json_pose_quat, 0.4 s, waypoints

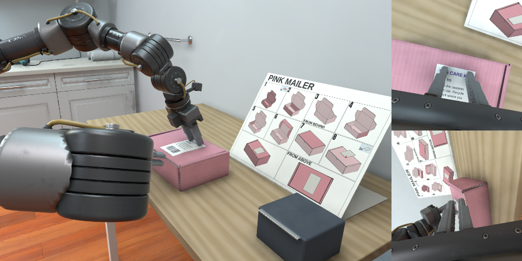R 559 -61 111, 92 22 -33, -32 -7 -95, 8. L 706 83 90, 40 10 -91, 25 -97 0, 36. Base. Camera 409 -725 425, 33 88 -34, 94 -35 0
{"right": {"position": [0.559, -0.061, 0.111], "rotation": [0.457, -0.639, 0.504, -0.358], "gripper": 0.008}, "left": {"position": [0.706, 0.083, 0.090], "rotation": [0.026, -0.970, -0.123, -0.209], "gripper": 0.036}, "base": [0.000, 0.000, 0.000]}

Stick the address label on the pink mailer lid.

{"right": {"position": [0.566, -0.021, 0.079], "rotation": [0.456, -0.647, 0.502, -0.350]}, "left": {"position": [0.706, 0.083, 0.086], "rotation": [0.026, -0.970, -0.124, -0.207]}}
